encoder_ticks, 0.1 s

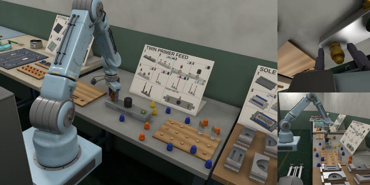R joints -18 38 -5 113 -4 34 26, 515 119 58, 1 0 -100, -41 -91 0, 56. Torso joints 507. Base. Camera -341 -562 662, 76 45 -47, 54 -84 7
1841,2480,1997,3335,2008,2429,2343,56,507,0,0,2048

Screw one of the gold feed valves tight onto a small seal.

1858,2475,2025,3344,1975,2421,2272,56,507,0,0,2048
